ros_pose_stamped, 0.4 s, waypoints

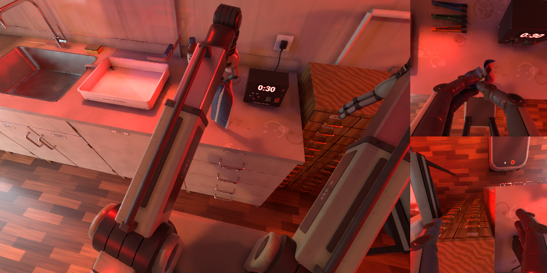R 531 -409 1155, 0 0 -100, 0 100 0, 126, tips 0 -75 146, 12 74 147, -12 74 147. L 611 70 1154, 25 0 -97, 0 -100 0, 0, tips 0 5 143, 12 -7 144, -12 -6 145. Camera 31 15 1615, 56 12 -82, 21 -98 0
right_pose: {position: {x: 0.5307, y: -0.4093, z: 1.1554}, orientation: {x: 0.000, y: -1.000, z: 0.000, w: 0.000}}
right_gripper: {position: 0.1261}
right_thumb: {thumb_x: 0.0000, thumb_y: -0.0749, thumb_z: 0.1456}
right_index: {index_x: 0.0115, index_y: 0.0736, index_z: 0.1467}
right_middle: {middle_x: -0.0115, middle_y: 0.0736, middle_z: 0.1468}
left_pose: {position: {x: 0.6110, y: 0.0695, z: 1.1544}, orientation: {x: 0.992, y: -0.001, z: 0.125, w: 0.000}}
left_gripper: {position: 0.0000}
left_thumb: {thumb_x: 0.0000, thumb_y: 0.0050, thumb_z: 0.1426}
left_index: {index_x: 0.0115, index_y: -0.0065, index_z: 0.1444}
left_middle: {middle_x: -0.0115, middle_y: -0.0057, middle_z: 0.1446}

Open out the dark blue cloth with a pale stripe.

right_pose: {position: {x: 0.5305, y: -0.4093, z: 1.1554}, orientation: {x: 0.000, y: -1.000, z: 0.000, w: 0.000}}
left_pose: {position: {x: 0.6089, y: 0.0793, z: 1.1584}, orientation: {x: 0.992, y: 0.000, z: 0.128, w: -0.001}}
left_thumb: {thumb_x: 0.0000, thumb_y: -0.0112, thumb_z: 0.1335}
left_index: {index_x: 0.0115, index_y: 0.0066, index_z: 0.1383}
left_middle: {middle_x: -0.0115, middle_y: 0.0083, middle_z: 0.1378}
